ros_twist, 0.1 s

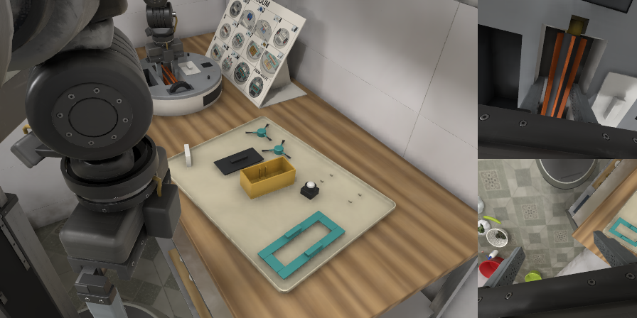R 349 -168 335, 0 0 -100, 0 100 0, 110. L 69 726 57, 1 0 -100, 82 57 0, 41. Base. Camera 478 -370 668, -12 76 -64, 99 16 0

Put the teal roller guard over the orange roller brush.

right_twist: {linear: {x: 0.000, y: 0.000, z: 0.000}, angular: {x: 0.00, y: 0.00, z: 0.00}}
right_gripper: {position: 0.110}
left_twist: {linear: {x: -0.001, y: 0.000, z: 0.028}, angular: {x: 0.00, y: 0.00, z: 0.00}}
left_gripper: {position: 0.041}
cmd_vel: {linear: {x: 0.000, y: 0.000}, angular: {z: 0.00}}
